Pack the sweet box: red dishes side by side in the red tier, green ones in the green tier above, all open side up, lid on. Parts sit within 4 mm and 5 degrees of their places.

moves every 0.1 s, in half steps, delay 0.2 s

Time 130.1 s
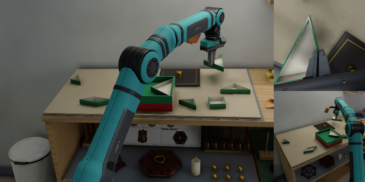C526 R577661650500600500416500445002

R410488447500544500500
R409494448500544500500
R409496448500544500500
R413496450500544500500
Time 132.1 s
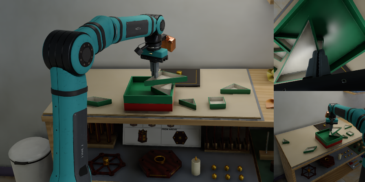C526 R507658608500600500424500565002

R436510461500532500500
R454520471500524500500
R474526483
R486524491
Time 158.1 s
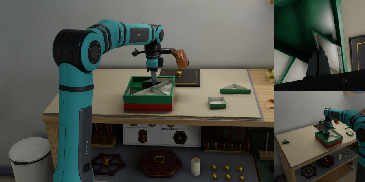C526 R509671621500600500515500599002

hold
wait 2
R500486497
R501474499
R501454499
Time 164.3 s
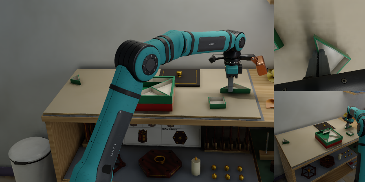C526 R594678614500600500515500599002

R492390500500498500500
R459400500500490500500
R419424504500482500500
R385454505500476500500
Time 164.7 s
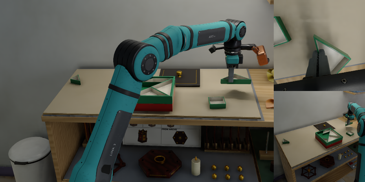C526 R592663614500600500514500599002

R370476506500472500500
R363492505500470500500
R361498506500470500500
R360498504500470500500
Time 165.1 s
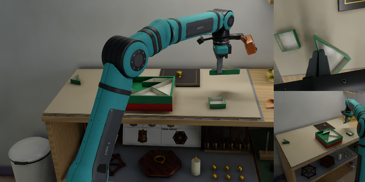C526 R576658615500600500501500600002

R361498503501470501500
R358496503501470501500
R357496504501470501500
R355496506500470500500
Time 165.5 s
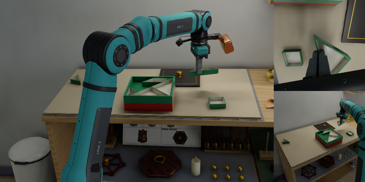C526 R550658616500600500482500598002

R357498507500470500500
R358500506500472500500
R360500507501472501500
R360498507501470501500
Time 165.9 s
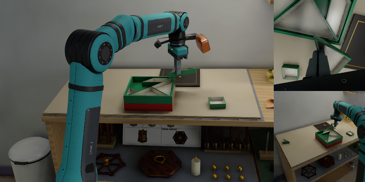C526 R530658617501600500467500594002

R360496507501470501500
R365496508501472501500
R375498507501474501500
R398508505501478501500
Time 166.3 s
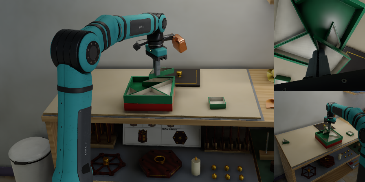C526 R505658619501600500450500587002

R422516504500484500500
R453522502500490500500
R477522502
R493514498
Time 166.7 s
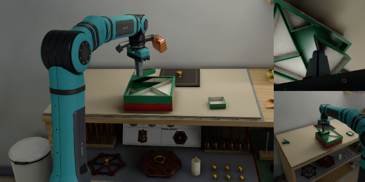C526 R491660620501600500442500581002

hold
hold
hold
hold
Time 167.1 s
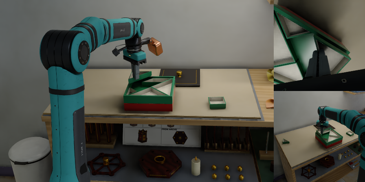C526 R489663620500600500440500580002

hold
hold
R503498497
hold
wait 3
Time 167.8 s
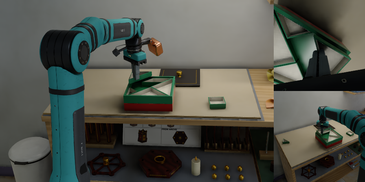C526 R490663620500600500440500580002

R501498499
R503500500
R503502500
R503504500
R501504499
hold
R499500499
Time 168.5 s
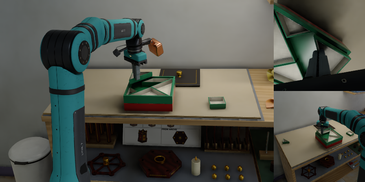C526 R490664620500600500440500580002

hold
hold
R499500499
R500502497
R500504497
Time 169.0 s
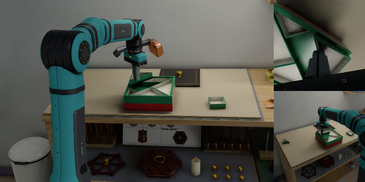C526 R490664620500600500440500580002

R500506497
R499504499
hold
R500502500
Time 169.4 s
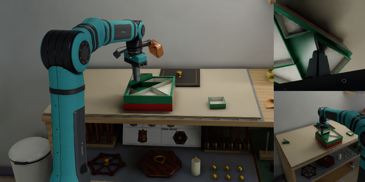C526 R490665620500600500440500580002

R500502500
R500506500
R499508499
R499508499
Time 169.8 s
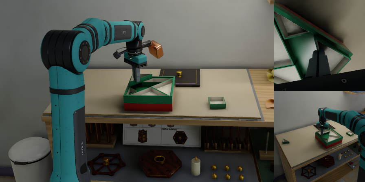C526 R490666620500600500440500580002

R500508500
hold
hold
hold
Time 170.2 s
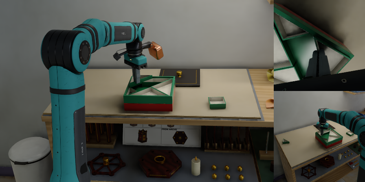C526 R490668620500600500441500580002

hold
R499500499
R499502499
R499506499
R499508499
R499510499
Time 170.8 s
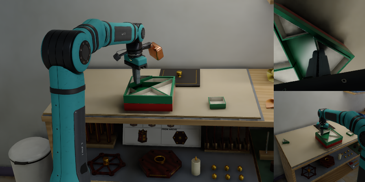C526 R490668620500600500441500580002

R499512499
R500510497
R500506497
R500502497
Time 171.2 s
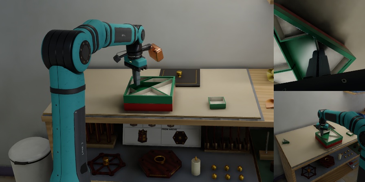C526 R490671620500600500440500580002

hold
hold
R501500499500500500514
R501500499500500500510
hold
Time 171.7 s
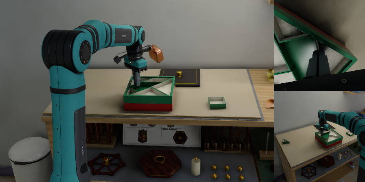C526 R490671620500600500441500580008

R499498499
hold
hold
hold
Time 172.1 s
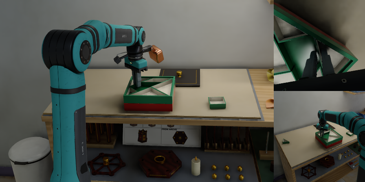C526 R490671620500600500441500580012

R499486499
R499474499
R496454501
R487440507
R462444521500494500500
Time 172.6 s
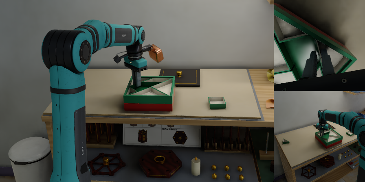C526 R490669620500600500441500580012

R435456539500490500500
R409476555500486500500
R396490564500486500500
R390498567500484500500
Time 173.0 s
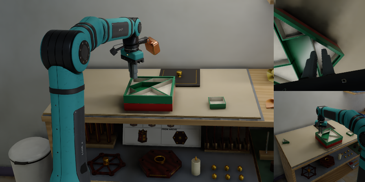C526 R483661624500600500438500578012

R388500568501484501504
R388502568501484501500
R388500568501484501500
R386502568501484501500
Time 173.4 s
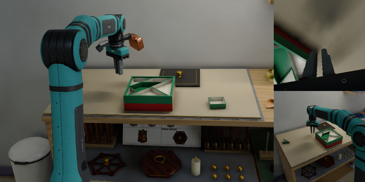C526 R466661636501600500431500572016

R383500568501484501500
R383502568501484501500
R386502568500484500500
R387502569499484501500
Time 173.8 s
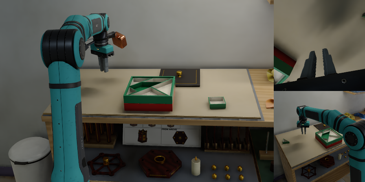C526 R444661649501600500424500565016

R387502569500484503500
R387504569501484501500
R387508569501484501500
R393510564501484501500
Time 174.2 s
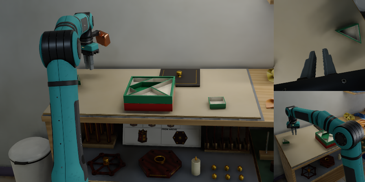C526 R428662659500600500419501559016

R403516557501486501500
R428530540501490501500
R454540524501494501500
R478542512
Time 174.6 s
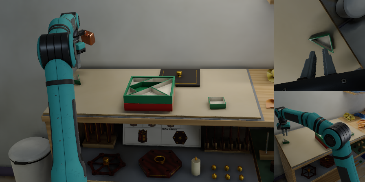C526 R410665670501600500414500551016

R493530504500498500500
R499518501
hold
hold
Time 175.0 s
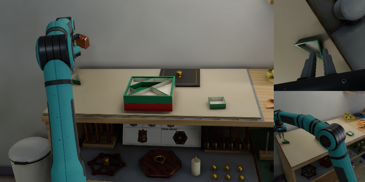C526 R407671672500600500413500550016

hold
hold
R500502497
R500510497
R501524499500502500500
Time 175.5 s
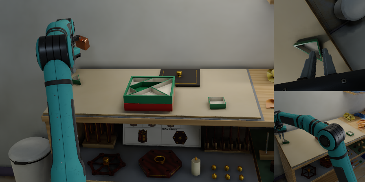C526 R407672672500600500413500549016

R503534497
R501538499
R500536497501502501500
R500528497
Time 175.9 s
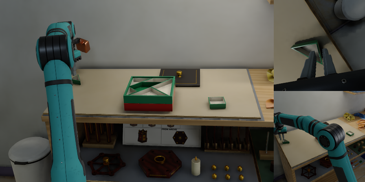C526 R407677672501600500413501550016

R501518499
R501510499500500500500
hold
hold
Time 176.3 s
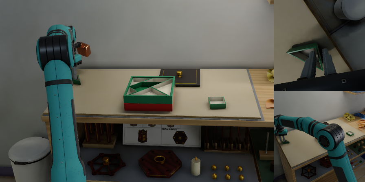C526 R407682672500600500414500551016

hold
R502496496
hold
R500496497500500500484
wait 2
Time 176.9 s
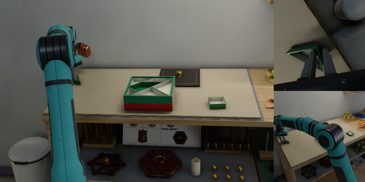C526 R407682672500600500414500551014

hold
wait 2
R500486497
R501472499
R501450499
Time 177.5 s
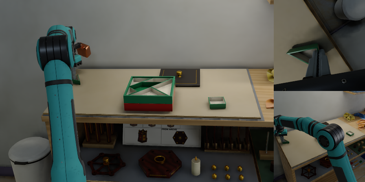C526 R407682672500600500414500551002

R503430497
R503406497
R507390493500498500500
R530398480500490500500
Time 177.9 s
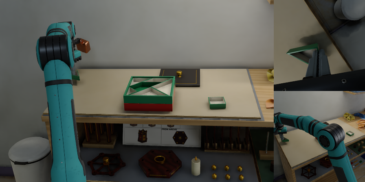C526 R407670672500600500414500551002

R558420460500478500500
R587452444500470500500
R604474433500464500500
R610490431500462500500
